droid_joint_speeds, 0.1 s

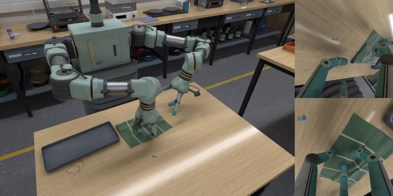R joints 93 7 -96 77 -115 104 33, 518 25 17, -6 1 -100, -99 -8 6, 41, tips 0 -29 147, 24 14 147, -25 15 147. L joints 73 61 -71 118 -107 87 2, 430 203 30, 3 -47 -88, 89 -39 24, 111, tips 0 96 140, -2 2 139, -79 -46 143. Torso joints 286. Base. Camera 1013 -231 628, -70 37 -61, 47 88 0

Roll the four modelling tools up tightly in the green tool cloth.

[0.00, 0.00, -0.01, 0.05, -0.04, -0.02, 0.06, 0.71, 0.000, 0.000, 0.000, 0.000, 0.000, 0.000, 0.000, 0.000, 0.000, 0.00, 0.00, 0.00, 0.00, 0.00, 0.00, 0.00, 0.22, 0.000, 0.000, 0.000, 0.000, 0.000, 0.000, 0.000, 0.000, 0.000, 0.000, 0.000, 0.000, 0.00]
